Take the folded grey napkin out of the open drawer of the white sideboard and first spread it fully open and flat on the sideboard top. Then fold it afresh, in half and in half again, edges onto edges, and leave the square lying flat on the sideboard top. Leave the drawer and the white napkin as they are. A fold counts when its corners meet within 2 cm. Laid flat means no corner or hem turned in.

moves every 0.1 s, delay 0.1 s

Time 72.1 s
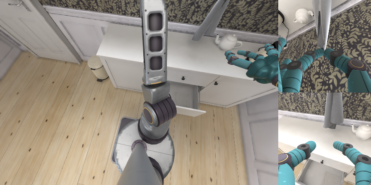C569 R637627360479542588598508519052t500459732i537665706m500539735r463664707e588549202 L629575454539582542429498570000t500513732i537376732m500486736r463376732e509548366

R489521486509490505500 L469494471497517502500e473516509
R488522487509490504500 L468496470497518502500
R487522488509490504500 L468497468497518502500
R486523488509491504500e526539500 L468499467497517503500
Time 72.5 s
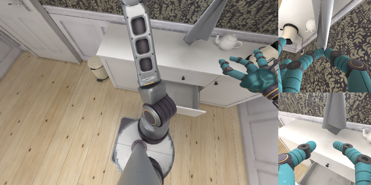C569 R632636354464529589593509534051t500459732i537665706m500538735r463664707e600562196 L617573441547583531449497586000t500513732i537376732m500486736r463376732e492554367

R486524490509491504500e523539502 L468500467497516503500
R486524491509491504500 L468501466497516502500
R486524492508492504500 L468502467496516502500
R486525492507492503500 L468502467496516502500e486520508
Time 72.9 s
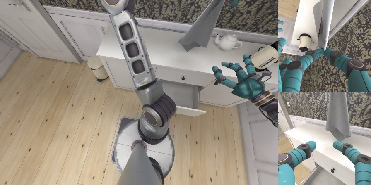C569 R626646351452516586587509548051t500459732i537665706m500538735r463664707e610577195 L604574426551584519471496596000t500513732i537376732m500486736r463376732e478562368

R486524492508492503500 L469501466497516503500e488520508
R486524492508492503500 L469502466497516503500
R486524492508492503500 L469501466497516503500
R486524492508492503500 L468501467497517502500
